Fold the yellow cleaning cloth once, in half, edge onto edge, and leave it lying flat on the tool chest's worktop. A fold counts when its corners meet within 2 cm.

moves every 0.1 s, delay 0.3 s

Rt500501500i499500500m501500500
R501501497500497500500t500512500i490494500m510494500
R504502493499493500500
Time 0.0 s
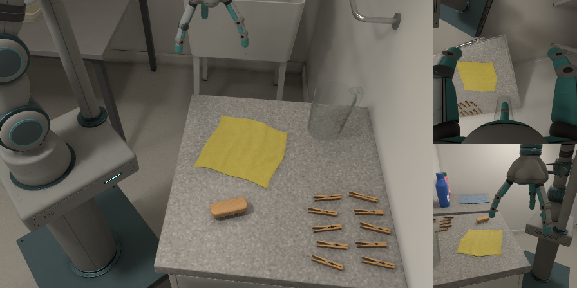C550 R498651480500600500577500564184t500394679i591553679m409553679e408574422

R507504487498489499500t500510499i491495499m509495499
R509507482497484498500t500507499i491495499m509495499
R510509480495482498500t500506500i490494500m510494500
R510510480494482498500t500506500i490494500m510494500
R510512480494481498500t500506500i489494500m511494500
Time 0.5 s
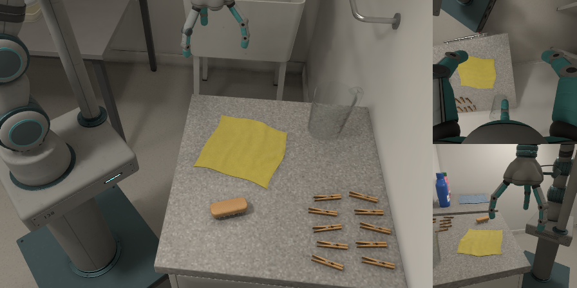C550 R500652476501600498568501573165t500407679i580546679m420546679e408574422

R510514480494481498500t500507500i490494500m510494500
R510516481494482499500t500508500i490494500m510494500
R509516481493482499500t500509500i489494500m510494500
R509517482492482499500t500509500i490494500m510494500
R508518484492482499500t500509500i490494500m510494500
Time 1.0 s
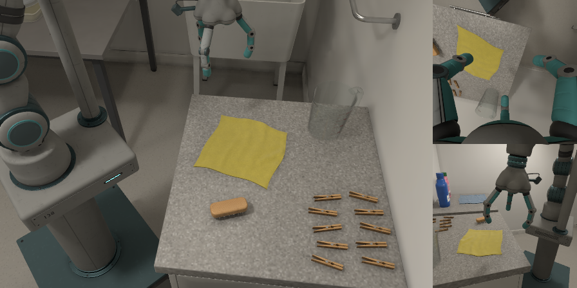C550 R506659464506599489537508592133t500418679i564537679m436537679e409574420

R507520485492483499500t500509500i490494500m510494500
R507520486492483500500t500509500i490494500m510494500
R507521487491483501500t500512500i490494500m510494500
R506521488491483500500t500512500i490494500m511494500
R505522489491483500500t500512500i489494500m511494500
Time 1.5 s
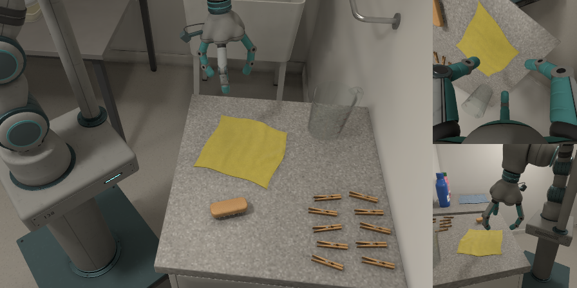C550 R511669455513597479504521598100t500433679i549528679m451528679e410575421

R504523491491483501500t500512500i489494500m511494500
R503524493490483502500t500512500i489494500m511494500
R503524495490483502500t500512500i494497500m506497500
R501522496491486502500t500512500i495497500m505497500
R501516498493490501500t500512500i497498500m503498500
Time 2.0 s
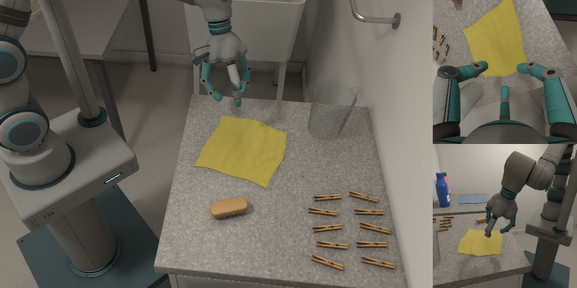C550 R515681449519593468472537589064t500451679i533519679m467519679e413577423

R500509499496494500500t500503499i494497498m506496498
R500504500498497500500t500511495i482490491m518489491
R500500500t500504499i495497498m505497498
Rt500514495i487492493m513492493
Rt500498503i510505505m490506505
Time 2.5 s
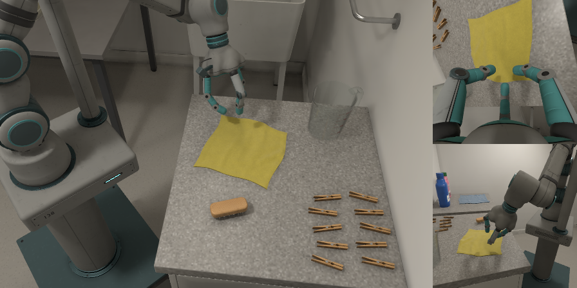C550 R515690447524588460454547576040t500466678i524514678m476514678e415579426

R499506501
R498517502501501500500
R497527502
R497533502501500501500
R498530502
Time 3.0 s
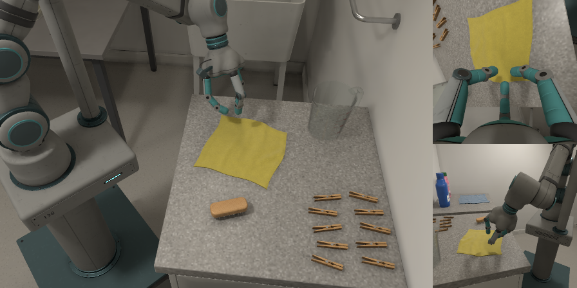C550 R515692447524588460454547575035t500471678i523513678m477513678e415580426

R499523501501500500500
R499514501
R499509500
R499509499i500504501
Rm498505502
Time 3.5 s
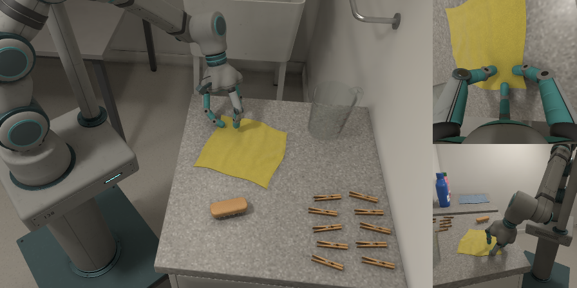C550 R514706448523589461454546576038t500470679i525513678m475513678e420584430

Ri501507503m497506503
Ri501508503m497507503
Rt500501500i501509503
R499506498t500505500i497504502m502503502
R499504498i497503502m502502502
R499504499t500505500i496502502
Rt500505500i496502501m503501501
R498504500t500505500i496501501m503501501
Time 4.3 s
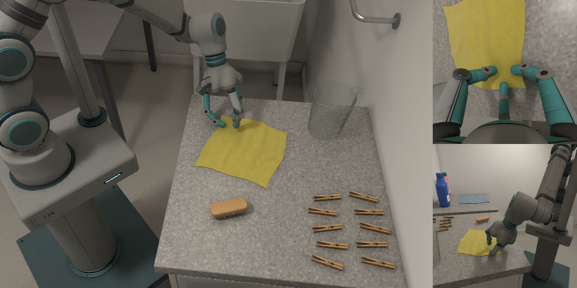C550 R514707449524589461454545577035t500472679i525510677m476511677e420584430

R498504500t500505500i496501501m503501501
R498504500t500505500i496501501m503501501
R499504500t500505500i496501501m503501501
R499504500t500505500i496501501m503501502
R499504500t500505500m503502502
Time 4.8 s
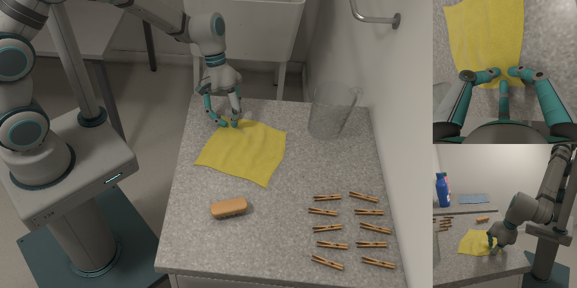C550 R514707449524589461454545577020t500480679i518507678m481508677e420584431

R498504500t500505500i497501502m503502502
R498504500t500505500i497501502m503501502
R498504500t500506499i496501501m504501501
R498504500t500506500i495501501m504501501
Rt500507499i495501500m505501500
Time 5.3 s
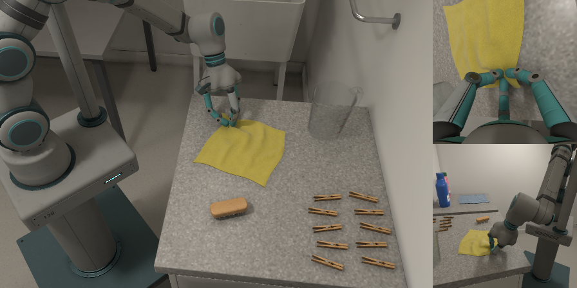C550 R514708450524589461454546577006t500487679i512504678m487504678e420584431

Rt500508499i495500501m505501501
Rt500508498i494500500m505500500
Ri493499500m506500500
R500503497502501501500t500508496i494500498m505500498
R501499495504502502500t500520488i479492486m520492487
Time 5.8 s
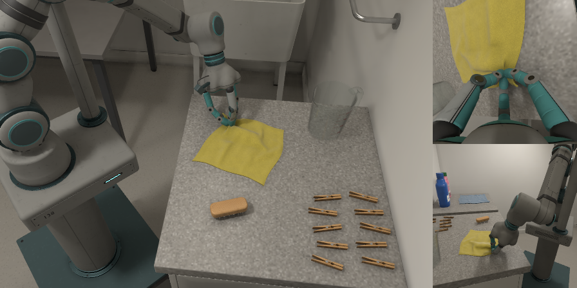C550 R513707450524589461454546576000t500491681i509502679m490503679e420584431

R503494490507504504500t500531480i466484473m533484474
R505486487511506505500t500536475i459479463m540479464
R507481482514507505500t500535475
R508482477514506505500i460478463
R509488472514506506500
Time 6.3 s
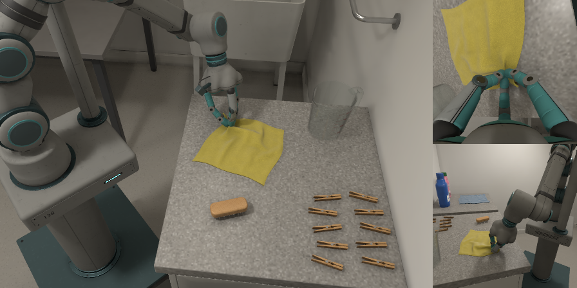C550 R514706448520592466456540580000t500493681i509503681m491504680e420583429

R510493469514507506500
R511496466513507506500
R511498465512506505500
R511499465511505505500
R511500465510505505500
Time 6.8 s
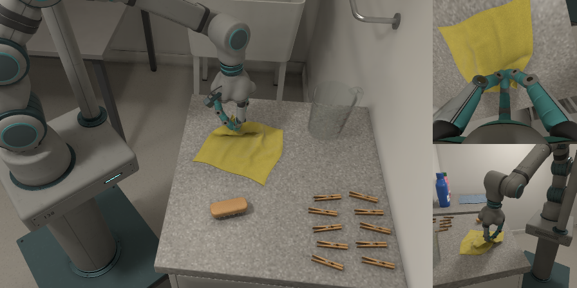C550 R518699436507599490464512592000t500494681i508504681m492504680e421579419

R511499468509505504500
R509499472508504503500
R506499481506503502500
hold
hold
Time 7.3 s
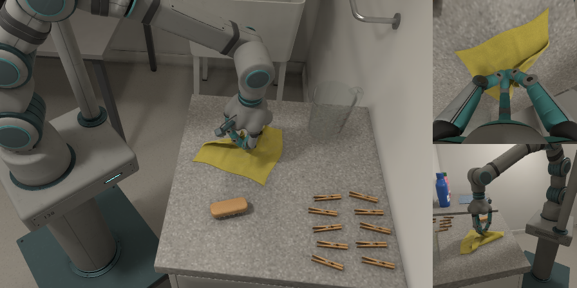C550 R524699418498599510473489596000t500494681i508504681m492504680e429582410

hold
R500500500
hold
hold
hold
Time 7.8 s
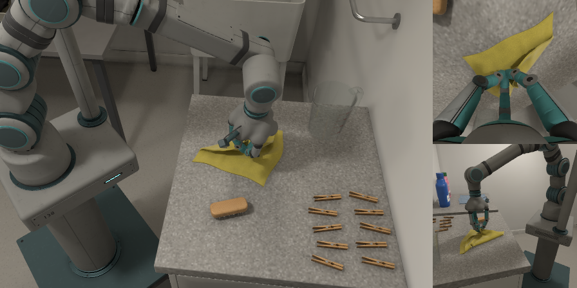C550 R526698414496599516476484596000t500494681i508504681m492504680e432583408

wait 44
R498503494504505501500
R496507487508511501500
R494509482511515501500
R491509482513517501500
R486508484512519500500
R482506487509521499500
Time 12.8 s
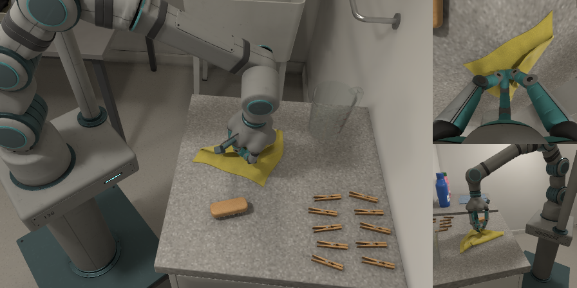C550 R525700410498597524487476596000t500494681i508504681m492504680e432583405

R479503491507522499500
R477501494507522499500
R476501497507521498500
R476501500506521498500
R476501504505521498500
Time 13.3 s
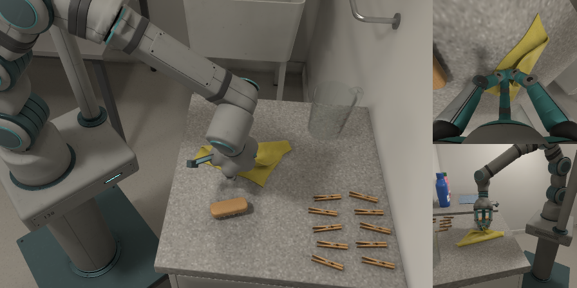C550 R516704404511591540523458588000t500494681i508504681m492504680e425580399

R477500508505521497500
R479499511505522497500
R480500514504522497500
R480499516503522497500
R481498517503521496500
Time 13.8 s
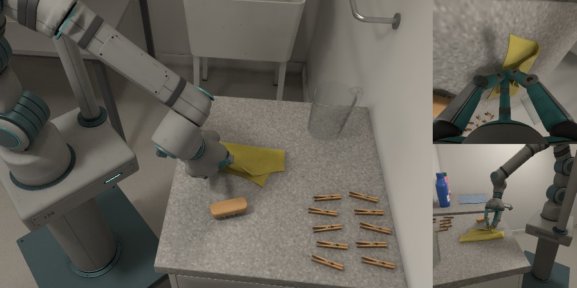C550 R504704406533585541553448567000t500494681i508504681m492504680e407574399

R484498516503518496500
R488499513502514498500
R494499508501507499500
R498499503
hold
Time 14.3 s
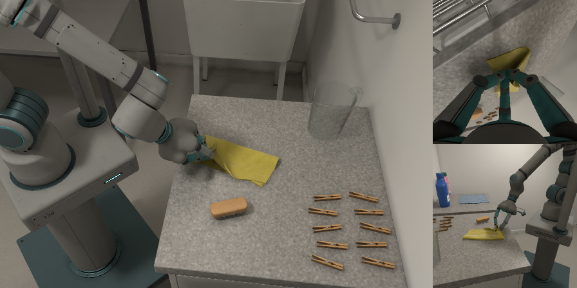C550 R495703413552580529570440539000t500494681i508504681m492504680e386571402

hold
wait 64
R500499500
Rt500523483i470483473m528484474
R500497500t500492496i504503496m497502494
R499495500t500459500i530518500m467519501
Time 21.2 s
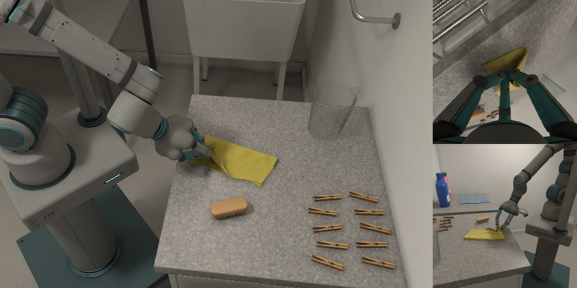C550 R494703415554580528571440537000t500494681i508504681m492504680e383571402

R498493499t500453501i538523501m463522501
R498491499t500466501i536521501m463522502
R498488499499501501500t500482498i522512499
R497484499499500503500t500491498i510505499
R497477498498500505500t500495499m497502500
